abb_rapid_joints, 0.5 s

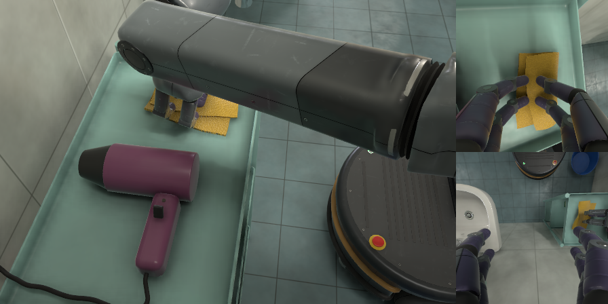R joints 113 30 -93 85 109 -100 -34, 679 -90 1123, 0 0 -100, 0 100 0, 151, tips 22 -87 176, 22 87 176, -22 87 176, -22 -87 176. L joints 86 56 -98 83 -81 64 -77, 689 222 831, 16 -25 -95, -21 -95 21, 12, tips 22 16 176, 22 -15 176, -22 -14 175, -22 16 176. Torso joints 568. Camera 538 698 1356, 9 -58 -81, -99 -15 -1
T_ROB_R: MoveAbsJ [112.7,29.7,-92.5,84.6,109.0,-100.5,-33.8], vmax, fine, tool0;
T_ROB_R: g_MoveTo 151.3;
T_ROB_R: Set_thumb [22.1,-87.4,176.0];
T_ROB_R: Set_index [22.1,87.2,176.1];
T_ROB_R: Set_middle [-22.1,87.2,176.1];
T_ROB_R: Set_ring [-22.1,-87.2,176.1];
T_ROB_L: MoveAbsJ [86.4,56.3,-98.5,83.1,-81.0,63.6,-77.2], vmax, fine, tool0;
T_ROB_L: g_MoveTo 11.7;
T_ROB_L: Set_thumb [22.1,15.7,176.0];
T_ROB_L: Set_index [22.1,-15.2,175.7];
T_ROB_L: Set_middle [-22.1,-14.2,175.2];
T_ROB_L: Set_ring [-22.1,15.5,175.8];
Set_torso [567.9];

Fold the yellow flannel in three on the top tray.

T_ROB_R: MoveAbsJ [112.7,29.6,-92.6,84.4,109.0,-100.5,-33.9], vmax, fine, tool0;
T_ROB_L: MoveAbsJ [88.8,54.2,-100.4,84.8,-87.9,65.3,-69.9], vmax, fine, tool0;
T_ROB_L: g_MoveTo 17.6;
T_ROB_L: Set_thumb [22.1,19.0,176.1];
T_ROB_L: Set_index [22.1,-18.5,175.8];
T_ROB_L: Set_middle [-22.1,-21.4,176.4];
T_ROB_L: Set_ring [-22.1,19.5,176.0];
